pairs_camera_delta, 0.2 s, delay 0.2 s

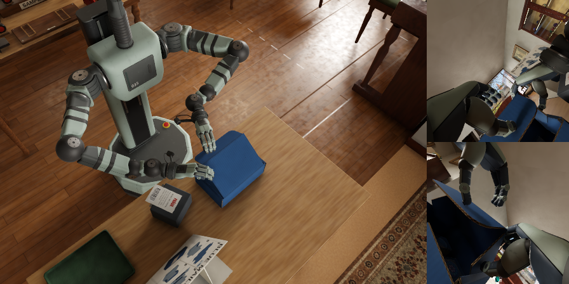R -23 125 1247, 79 41 46, 60 -33 -73, 44, tips 12 11 105, 18 67 105, 4 68 105, -10 68 102. L -26 28 1251, 23 96 15, -21 -10 97, 50, tips 13 -8 105, 17 -71 106, 3 -71 105, -10 -71 102. Base. Camera 2017, 1 -54 -84

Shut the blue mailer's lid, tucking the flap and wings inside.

R: position x=+0 y=+0 z=-1 grip=-1 thumb thumb_x=+1 thumb_y=+0 thumb_z=-1 index index_x=+0 index_y=+0 index_z=-1 middle middle_x=+0 middle_y=+0 middle_z=+0 ring ring_x=+0 ring_y=+1 ring_z=+0 | L: position x=+2 y=+5 z=+3 rotation rx=-0.1 ry=+0.0 rz=+0.0 grip=+1 thumb thumb_x=-1 thumb_y=+1 thumb_z=+0 index index_x=+0 index_y=+0 index_z=+0 middle middle_x=+0 middle_y=+0 middle_z=+0 ring ring_x=+0 ring_y=+0 ring_z=+0 | base forward=+0 left=+0 turn_left=+0.0
